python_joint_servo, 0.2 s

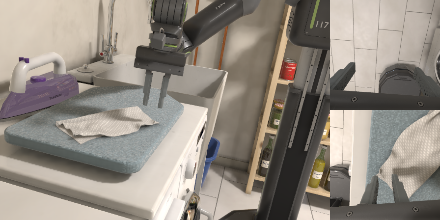R joints 20 45 99 45 -111 -2, 497 -442 102, 9 -4 -100, 22 -97 6, 24. L joints 47 11 66 13 -112 8, 641 234 82, 0 0 -100, 0 -100 0, 110. Torso joints 770. Camera 1178 -245 334, -92 -22 -33, -28 95 11
right.servo_j([0.355, 0.780, 1.729, 0.779, -1.940, -0.030])
right.gripper.move(0.024)
left.servo_j([0.819, 0.184, 1.152, 0.220, -1.949, 0.132])
left.gripper.move(0.110)
torso.move(0.770)

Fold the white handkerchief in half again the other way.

right.servo_j([0.354, 0.741, 1.699, 0.753, -1.940, -0.092])
